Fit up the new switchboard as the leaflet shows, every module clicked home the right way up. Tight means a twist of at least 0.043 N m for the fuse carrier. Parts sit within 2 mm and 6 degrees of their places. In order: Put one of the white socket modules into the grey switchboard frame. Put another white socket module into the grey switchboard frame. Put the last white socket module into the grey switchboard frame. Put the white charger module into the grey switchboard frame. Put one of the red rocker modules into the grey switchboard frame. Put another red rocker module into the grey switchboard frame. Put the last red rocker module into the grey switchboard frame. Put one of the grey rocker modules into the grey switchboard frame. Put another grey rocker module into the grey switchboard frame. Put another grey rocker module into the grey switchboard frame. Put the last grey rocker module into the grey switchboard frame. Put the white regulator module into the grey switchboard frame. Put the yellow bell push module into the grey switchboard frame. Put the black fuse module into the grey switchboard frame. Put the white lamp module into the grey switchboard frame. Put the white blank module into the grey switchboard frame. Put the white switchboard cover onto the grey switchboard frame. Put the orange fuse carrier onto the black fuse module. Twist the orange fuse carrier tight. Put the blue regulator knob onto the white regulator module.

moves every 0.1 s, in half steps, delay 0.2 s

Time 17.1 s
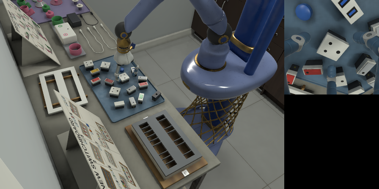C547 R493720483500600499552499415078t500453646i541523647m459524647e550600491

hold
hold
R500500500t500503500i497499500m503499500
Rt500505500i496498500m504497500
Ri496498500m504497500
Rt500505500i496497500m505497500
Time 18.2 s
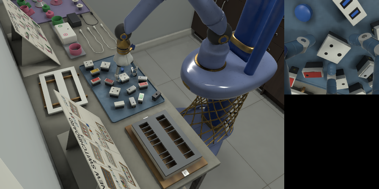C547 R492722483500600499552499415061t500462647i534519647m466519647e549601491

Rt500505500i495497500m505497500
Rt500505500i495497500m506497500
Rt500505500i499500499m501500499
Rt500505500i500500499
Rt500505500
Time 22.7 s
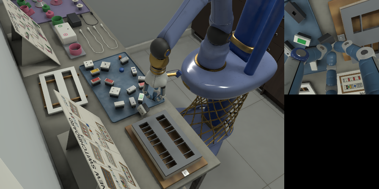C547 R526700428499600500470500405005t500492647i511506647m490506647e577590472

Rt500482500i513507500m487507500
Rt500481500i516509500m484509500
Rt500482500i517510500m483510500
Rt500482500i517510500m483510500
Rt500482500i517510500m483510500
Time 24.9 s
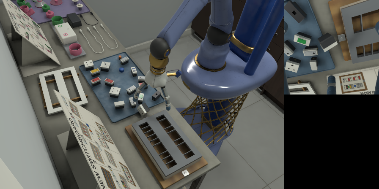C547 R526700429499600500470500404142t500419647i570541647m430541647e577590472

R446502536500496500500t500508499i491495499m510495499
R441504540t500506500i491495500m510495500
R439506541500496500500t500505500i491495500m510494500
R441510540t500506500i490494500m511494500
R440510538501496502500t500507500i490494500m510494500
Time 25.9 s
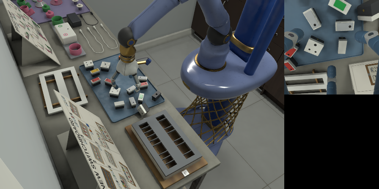C547 R496704449500600500476500403085t500444647i542524647m460523647e560597475

R460532523501498502500i499500500m501500500
R475530517t500503499i493496499m506497499
R489526509t500502500i499500500m501500500
R494518502t500502500i498498500m503499500
R498510501t500503500i502501500m498501500
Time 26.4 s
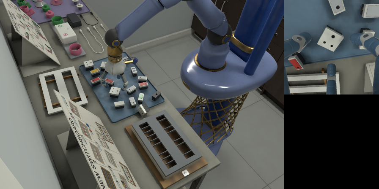C547 R484712457500600500479500402070t500454647i536521647m464521647e549604476

R500502500t500503500i502501500
hold
hold
R500506500
R500512500
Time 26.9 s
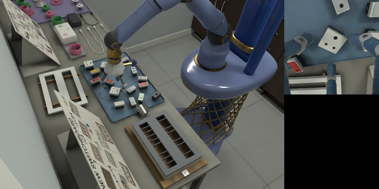C547 R483714457499600500479500402067t500458647i536520647m464521646e548606476

R500516500499500498500
R502520499
R500520500
R500520500
R499518498
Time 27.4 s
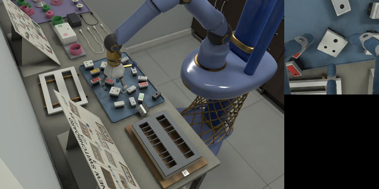C547 R484718457500600500479500402067t500458647i536521647m464521646e546607476

R499514498
R500508500
R500502500
hold
hold
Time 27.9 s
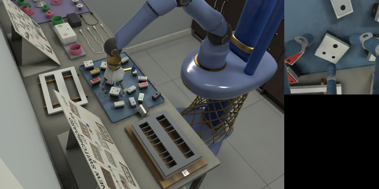C547 R483722457500600500479500402067t500458647i536521647m464521646e545609475

Rt500503500i497499500m502499500
Rt500505500i496498500m504498500
Rt500505500i496497500
Rt500505500i496497500m504498500
Rt500505500i495497500m504498500
Rt500505500i495498500m504498500
Rt500505500i495498500m504498500
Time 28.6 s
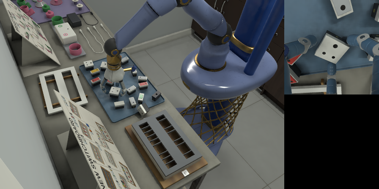C547 R483722457500600500479500402057t500464647i532518647m468519646e545609475

Rt500505500i495497500m504497500
Rt500505500i500500499m499500500
Rt500505500
Rt500502499i495498499m505498499
Rt500504498i490494497m511495497
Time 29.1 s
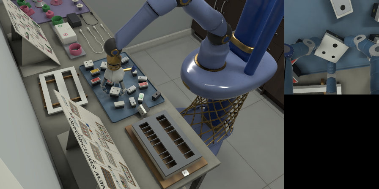C547 R483722457500600500479500402048t500471647i528516647m469517647e545609475

Rt500506497i488493496m512493496
Ri489494497m510495497
Ri489496497
hold
hold
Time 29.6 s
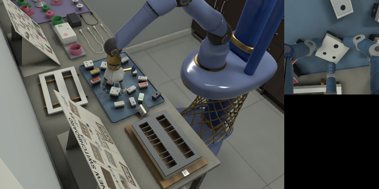C547 R483722457500600500479500402044t500473646i527514646m471516646e545609475

R500498500
R500496500
R500494500
R498494501
hold
hold
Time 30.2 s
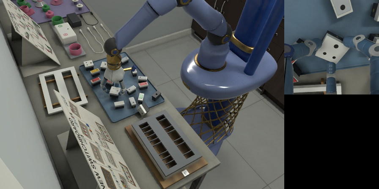C547 R483722457500600500479500402044t500474646i527514646m471516646e545609475

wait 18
Rt500505499i489495496m510495497
hold
hold
R501486502
R501470502
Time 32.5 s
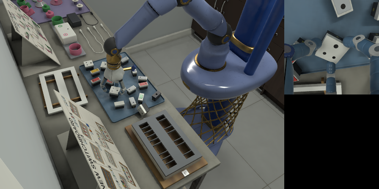C547 R483721457500600500479500402044t500473646i527514646m470515646e545609475

R502454499
R502446495500502500500
R515450485499514498500
R530458472499526498500
R535470466500532500500
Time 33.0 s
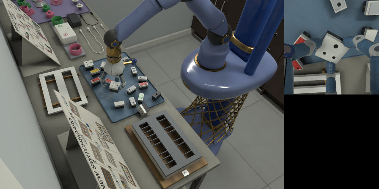C547 R484711456500600500476500403044t500473646i527514646m470515646e549605476

R535480464500534500500
R534484462500534500500
R534486462499534498500
R536490461499532498500
R536492461500532500500
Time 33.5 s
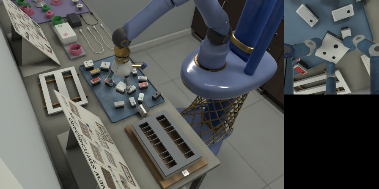C547 R493704446500600499447499415044t500473646i527514646m470515646e558599473

R535492464500534500500
R535494464499534498500
R535496464499532498500
R535494464500532500500
R535494464500532500500
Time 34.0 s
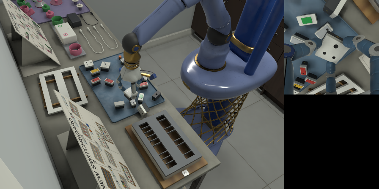C547 R503702436500600499423500436044t500473646i527514646m470515646e564597468

R534496462500532500500
R534498462499532498500
R536498461497534499500
R536496461498534501500
R537496463500532500500
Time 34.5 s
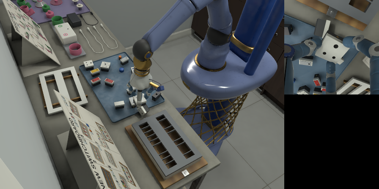C547 R512701425500600499407500464044t500473646i527514646m470515646e571596464

R537498463500532500500
R535498464500534500500
R535498464500534500500
R536500461500532500500
R536502461500532500500
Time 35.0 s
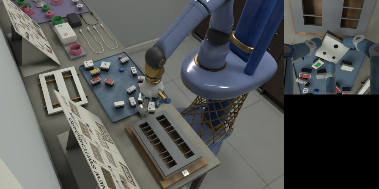C547 R522700415499600499400499496044t500473646i527514646m470515646e577596460

R533502460499532498500
R532502463497532499500
R533502465498534501500i490494496m510497497
R535500466500534500500
R537500463500532500500
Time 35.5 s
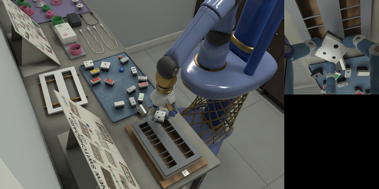C547 R531701404499600499404499527044t500473646i527514646m470515646e582597455

R534500462500532500500
R534502462500534500500
R536506461500534500500
R534506462500532500500
R535506464500532500500i489496497m509496498
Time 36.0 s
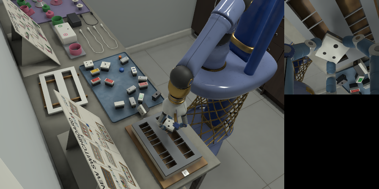C547 R541702393499600500418499557044t500473646i527513646m471516646e588600449

R537506463498532501500
R536508461498534501500
R534512462500532500500
R528516469500526500500
R521518478500520500500
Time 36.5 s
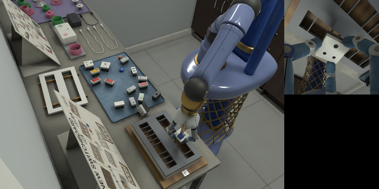C547 R551704383498600500440499580044t500473646i527514646m470515646e594604443

R512520488
R503518497
R499510503
R499502503498502501500
hold
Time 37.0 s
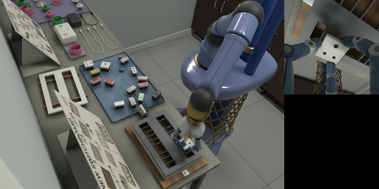C547 R555709378498600501450498587044t500473646i527514646m470515646e596608438

R500500500500500500500
hold
R499502498501502497500
R497506497500502496500
R497510497
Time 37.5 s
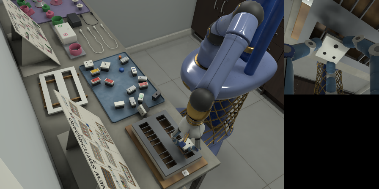C547 R555709378498600501451498587044t500473646i527514646m470515646e597608438

R500508500
R501508502500500500500
R500508500
R500508500
R501508502
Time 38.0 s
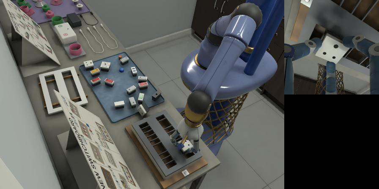C547 R554712378500600501451499587044t500473646i527514646m470515646e595610437

R501508502
R500508500
R500508500
R500508500
R500506500
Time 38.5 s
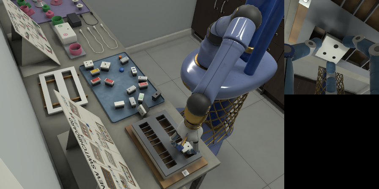C547 R555714378500600501451499587044t500473646i527514646m470515646e595611436

R500504500i488496496
hold
hold
hold
Rt500502499i494498498m505498499
Rt500499500i500499500m501500500
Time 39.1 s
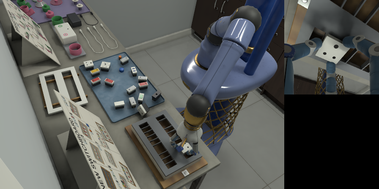C547 R554716378500600501451499587044t500474646i526514646m470516647e595611435

Ri501500500m499500500
R500500500t500498500i501501500m499501500
Rt500498500i501501500m498501500
Rt500497500i502502500m498502500
Rt500492500i505504500m495504500
Rt500492500m497503500
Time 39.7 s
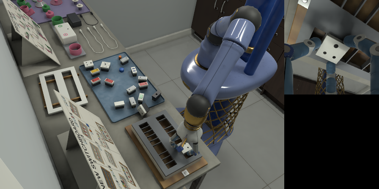C547 R555716378500600501451499587048t500471646i529515646m468517647e595611435

Ri502502500m499501500
Rm502499500
R500496500m502499500
R499490503
R499484503
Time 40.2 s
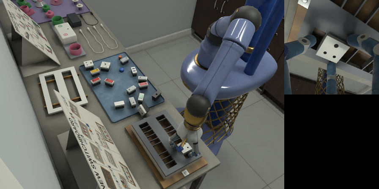C547 R555716378500600501451499587060t500463646i533518646m466519647e595611435

R499480503i500501500
R500484500498500501500
R500494500
hold
Rt500502500i498498500m503499500
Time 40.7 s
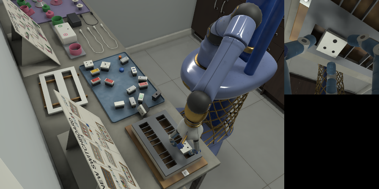C547 R554712378500600500452500587059t500463646i532519646m467519647e595609437

Rt500505500i496497500m505498500
Rm505498500
Rt500505500i496498500m505497500
Rt500505500i496498500m505497500
Rt500505500i496498500m505497500
Rt500505500i496498500m505497500
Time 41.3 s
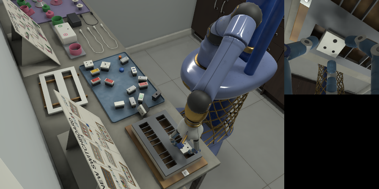C547 R554712378500600500451500587049t500468646i529516646m472516647e595609437

Rt500505500i496498500m505497500
Rt500505500i496498500m505497500
Rt500505500i496498500m505497499
Rt500504500i496498500m505497499
Rt500504500i496498500m505497500
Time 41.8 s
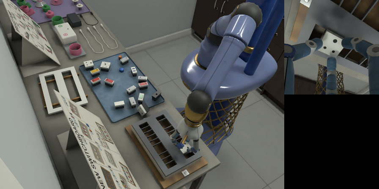C547 R554712378500600500451500587034t500475646i523513646m479512647e595609437

Rt500504500i496497500
Rt500504500i496497500m504498500
Rt500505500i496497500m505497500
Rt500504500i496498500m505497500
Rt500505500i496498500m504497500
